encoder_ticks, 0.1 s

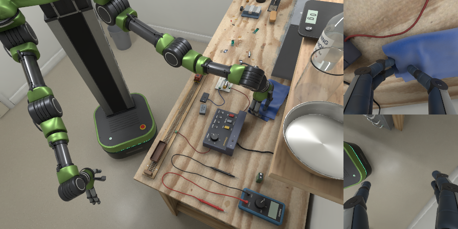R joints -6 62 16 15 -115 22, 686 -133 717, 0 0 -100, 97 -26 0, 126, tips 0 -75 146, 12 74 147, -12 74 147. L joints 34 67 33 -33 -77 -103, 696 696 884, 22 4 -97, -26 97 -2, 26, tips 0 22 145, 12 -21 147, -12 -21 147. Torso joints 453. Camera 1125 213 1741, -55 10 -83, 33 94 -11
1983,2750,2233,2216,735,2304,126,0,-75,146,12,74,147,-12,74,147,2439,2809,2427,1668,1176,871,26,0,22,145,12,-21,147,-12,-21,147,453

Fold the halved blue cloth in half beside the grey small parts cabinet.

1983,2750,2233,2216,735,2304,126,0,-75,146,12,74,147,-12,74,147,2443,2814,2417,1669,1182,870,17,0,17,145,12,-16,147,-12,-16,147,453
